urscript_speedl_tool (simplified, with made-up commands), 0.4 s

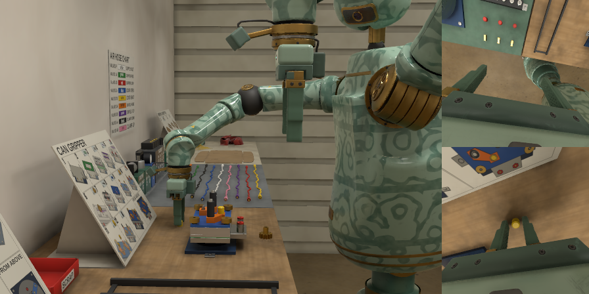R -117 365 1330, -1 100 0, 13 0 99, 28. L 106 60 720, 0 100 0, 8 0 100, 110. Base. Camera 384, 0 12 99, 100 0 0

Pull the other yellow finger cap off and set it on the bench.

right: speedl(in_tool([-0.041, -0.048, -0.150, 0.00, 0.01, -0.04]), a=5)
right: rq_move(190)
left: speedl(in_tool([0.000, 0.000, 0.000, 0.00, 0.00, 0.00]), a=5)
left: rq_move(0)
set_base([0.000, 0.000, 0.000])
